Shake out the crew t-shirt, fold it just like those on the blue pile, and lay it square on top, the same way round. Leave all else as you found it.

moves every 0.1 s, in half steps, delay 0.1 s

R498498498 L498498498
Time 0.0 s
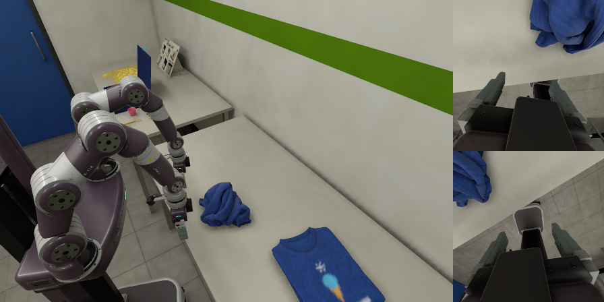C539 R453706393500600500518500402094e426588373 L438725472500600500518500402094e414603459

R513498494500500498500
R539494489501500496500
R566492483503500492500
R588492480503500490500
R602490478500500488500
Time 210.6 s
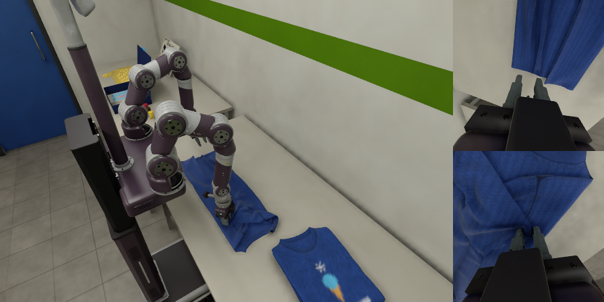C539 R489756434505600501469503405022e488629433 L455729548519597514417524449028e438604535

R501436504500490498500
R506424517499480496500
R512416529499476496500
R517414536502478498500e474420514 Le498500500
R517414540502480500500
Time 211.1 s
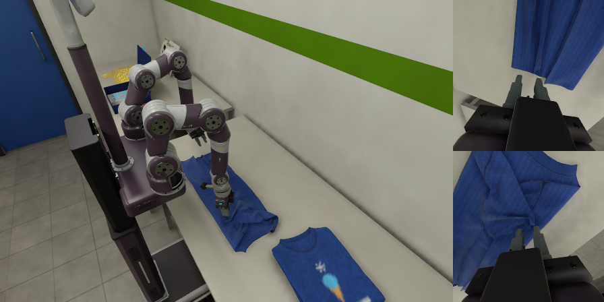C539 R490739436507600502479503402022e481612434 L455729548519597514417524449028e438604535

R517416540500482500500
R512432533500486500500
R505452524500490498500
R500476512
Re539484521
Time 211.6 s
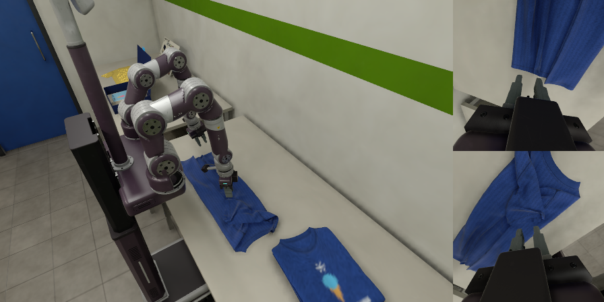C539 R494720445508600503494504400022e472596435 L455729548519597514417524449028e438604535

Re545488522
R500500500e545488522
hold
hold
hold
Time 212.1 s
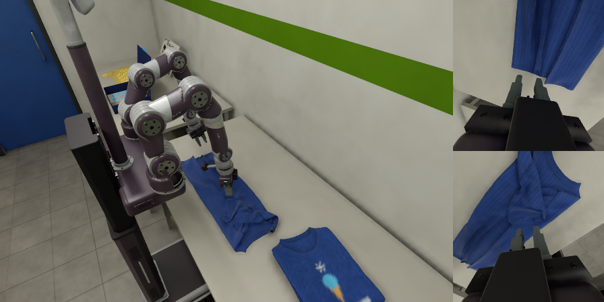C539 R494720446508600503494504400022e472596435 L455729548519597514417524449028e438604535

L503498496500502500500 B500501502
L511498492 B499503504
L518498487500504500500 B497505507
L524500483500504498500 B496507510
L531498478500506498500 B496509514
L537498473500506500500 B495511516
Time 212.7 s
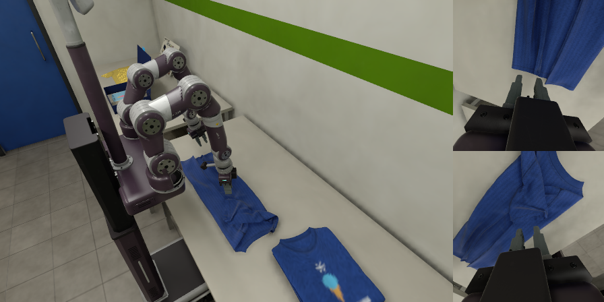C539 R493720449508600504496504400022e470596438 L455729548520597514417524450028e437604534

L545500472500508500500 B494512518
L548500469500508500500 B494513519
L550498465500508498500 B493514520
L552498465500508498500 B493515521
L552496465498508500500 B493515521
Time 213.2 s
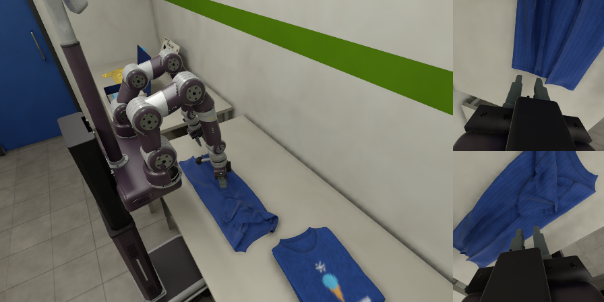C539 R487720459508600504503504400022e465596446 L455729548519597515417524450028e432605533

L552496465498510500500 B493514521
L550498467500508498500 B493513520
L546498470500508498500 B494513519
L543498472500508500500 B495512517
L537498477500506500500 B495510514
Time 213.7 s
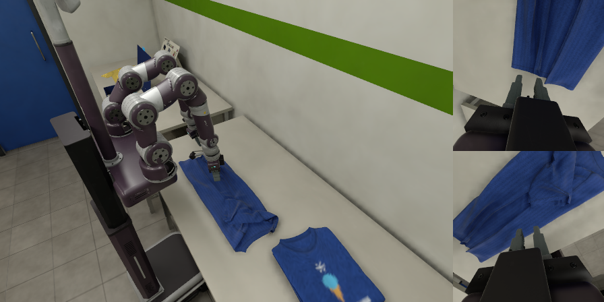C539 R479719469508600505510504401022e458596455 L455729548519597514417524449028e427606532

L530498482500504498500 B496508512
L522496485500504498500 B497506509
L515496488 B498503506
hold
hold
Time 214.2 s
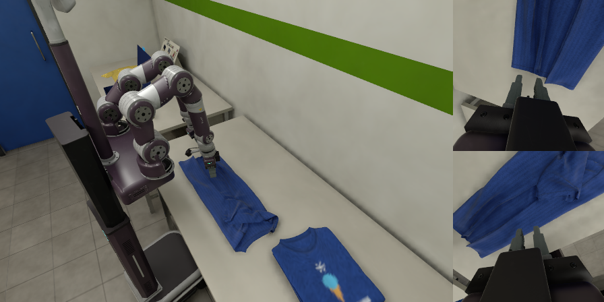C539 R474719475508600505514504401022e454596459 L454729548520597514417524449028e425606532

hold
hold
hold
B500501501
B497507510
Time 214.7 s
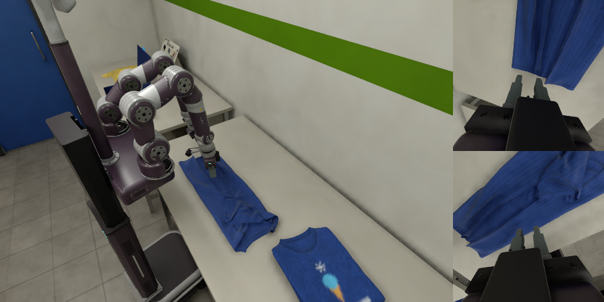C539 R475720475507600505514504401022e454596459 L455729548520597514417524449028e425606532

B491517526
B486526539
B485528542
B489522532
hold
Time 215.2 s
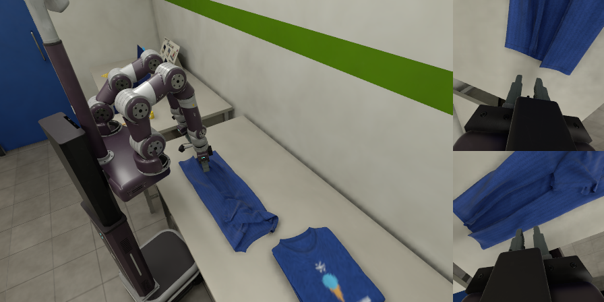C539 R463719487507600506524504403022e444595469 L436728558518597516422524442028e408606539

hold
hold
hold
hold
hold
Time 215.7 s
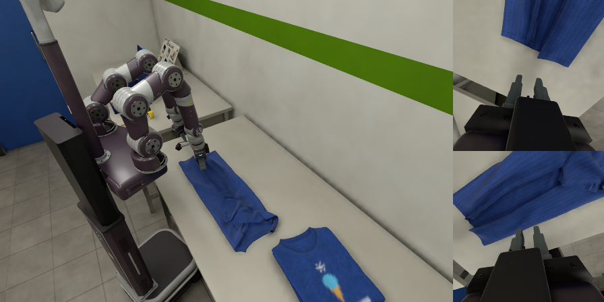C539 R461720489506600506526504404022e442596472 L433729560517597517424524440028e404606541

hold
hold
hold
R508500515500496502523 L499500496498492498517
R511500537501494506500 L495500495493484495500
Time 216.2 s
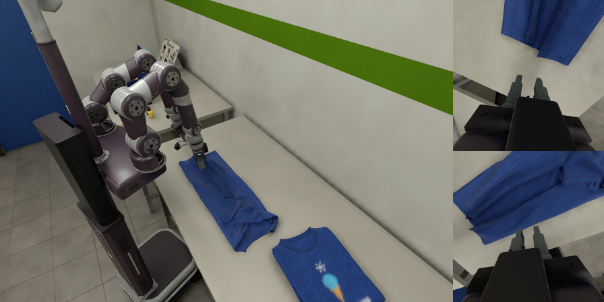C539 R460720490507600506526504404022e442596472 L432729560518597517424524440028e404606541

R515504565501490510500 L493502493491474493500
R515508585501488510500 L493506491489468491500
R516510593501486510500 L492510485489466491500
R514510593503486510500 L492512483489466493500
R513514585501488506500 L491512481489466495500
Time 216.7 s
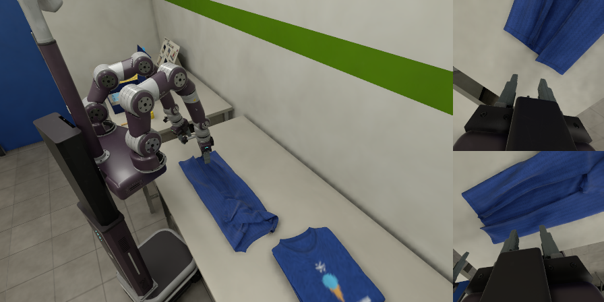C539 R464722507499600506534506406045e446601481 L431730558520597513442523422045e399609539

R512518575498490500500 L491510481490464497500
R510522577497490496500 L491510479490464499500
R509524582497488494500 L491512477490464499500
R507524580497488496500 L491514475490464499500
R504524576497490496500 L491514475490464499500
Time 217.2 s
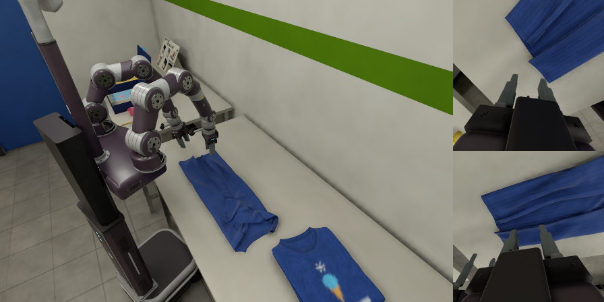C539 R468727528497600503544504410045e448611495 L429734553518598511471516406045e398612536

R501528570499490496500 L491516477490464499500
R497530567499490496500 L491518479490464499500
R494530557497492494500 L491518481488466502500
R491528552495496495500 L491518481486466504500
R490528546493498495500 L491520481484466504500
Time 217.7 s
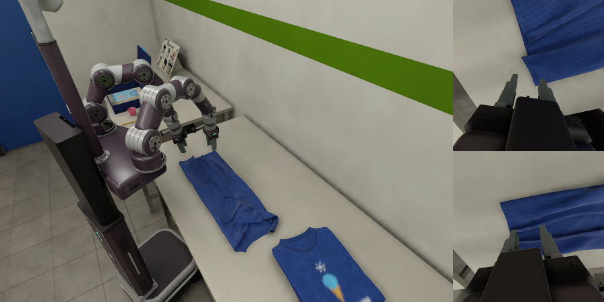C539 R468735547500600499552500414045e447624507 L427739547515599507503507400045e400615534

R491528542493498495500 L492522483485466506500
R491528538493500495500 L492522483483468506500
R493530535495500493500 L492522485483468506500
R492532531495500493500 L492522485484468504500
R494530527493500495500 L492520487484468504500
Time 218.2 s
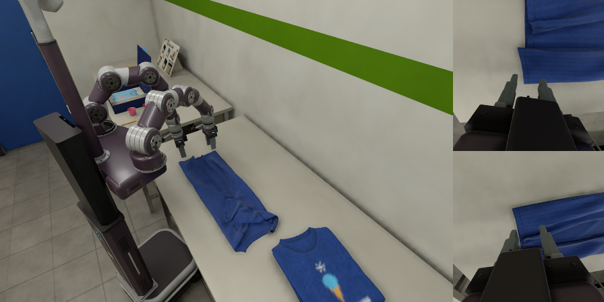C539 R466743558504600492553491415045e444638515 L425745543509600497534494406045e405620538

R494524519496500497500 L495516491486474504500
R495516511497500496500 L495512493490482503500
R498508502
L497500496
R500498498 L500498498500500500500
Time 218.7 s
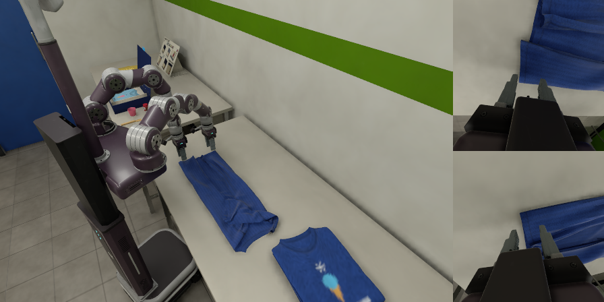C539 R465749563507599488552486416045e442649518 L424749541507599488552486416045e406624540

hold
hold
R497504496 L498506500
R497512494 L496512501
R499518490 L496516499
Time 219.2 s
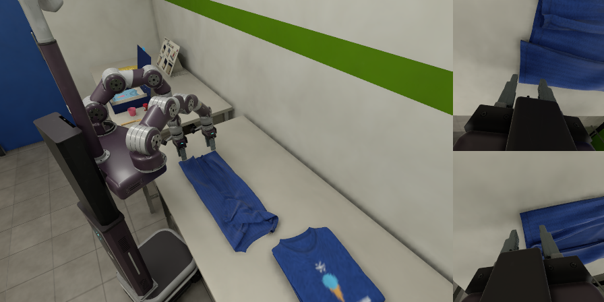C539 R465749562507599488552486416045e442649518 L424749541507599488552486416045e406624541

R501522490 L498520498
R501526490 L498524498
R501526492 L498524500
R499526494 L498524500
R500526498 L498524498
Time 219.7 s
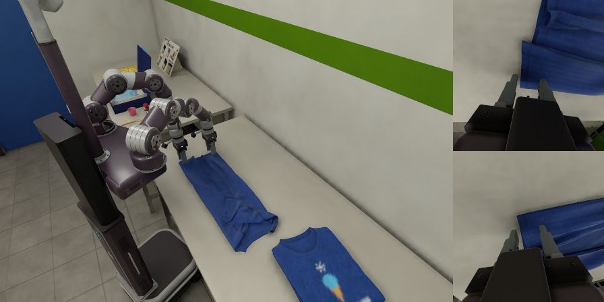C539 R465756560507599488552486416045e442654518 L424755542507599488552486416045e406630541

R498522498 L497520496
R498514498 L498514498
L498506498
hold
hold
